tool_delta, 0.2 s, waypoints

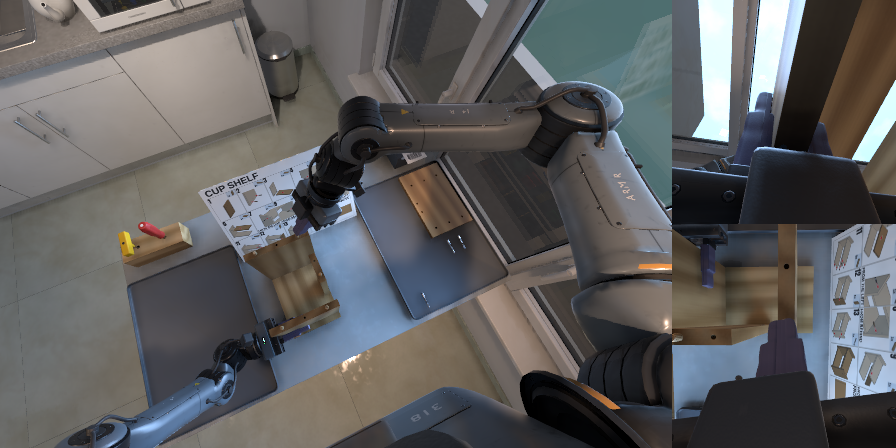R -79 617 203, -42 87 -27, -56 -1 83, 0. L -90 839 3, 91 -2 40, -40 0 91, 20. Base. Camera 968, 0 94 33, 100 0 0

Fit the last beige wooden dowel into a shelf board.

R512499500500474501500 L499500500501500500480 B501500500
